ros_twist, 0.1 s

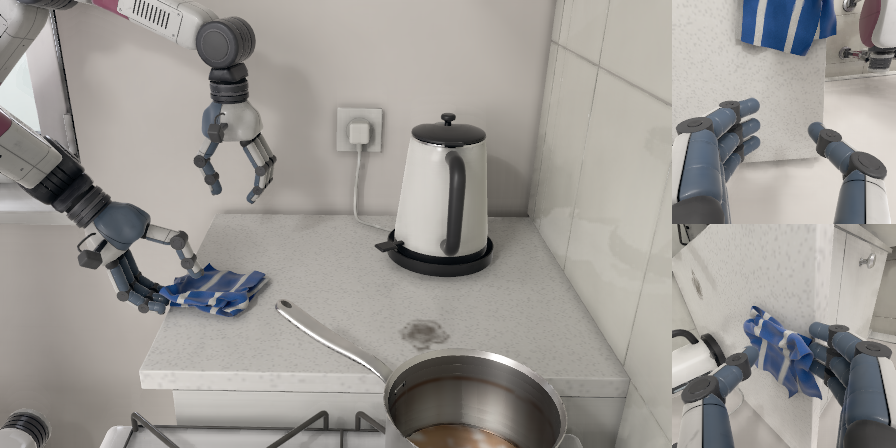R 590 2 949, 67 0 -74, -74 0 -67, 52, tips 0 -36 145, 23 34 147, 0 34 146, -23 34 147. L 655 178 1032, 0 -1 -100, -98 18 0, 50, tips 0 35 145, 23 -33 146, 0 -33 147, -23 -33 146. Camera 843 -807 1416, -2 91 -41, 100 2 0

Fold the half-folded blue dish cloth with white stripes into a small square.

right_twist: {linear: {x: -0.004, y: 0.000, z: -0.003}, angular: {x: 0.00, y: 0.00, z: 0.00}}
right_gripper: {position: 0.035}
right_thumb: {thumb_x: 0.000, thumb_y: -0.012, thumb_z: -0.004}
right_index: {index_x: 0.000, index_y: 0.021, index_z: 0.001}
right_middle: {middle_x: 0.000, middle_y: 0.021, middle_z: 0.001}
right_ring: {ring_x: 0.000, ring_y: 0.018, ring_z: -0.004}
left_twist: {linear: {x: 0.000, y: 0.000, z: 0.000}, angular: {x: 0.00, y: 0.00, z: 0.00}}
left_gripper: {position: 0.050}
left_thumb: {thumb_x: 0.000, thumb_y: 0.000, thumb_z: 0.000}
left_index: {index_x: 0.000, index_y: 0.000, index_z: 0.000}
left_middle: {middle_x: 0.000, middle_y: 0.000, middle_z: 0.000}
left_ring: {ring_x: 0.000, ring_y: 0.000, ring_z: 0.000}
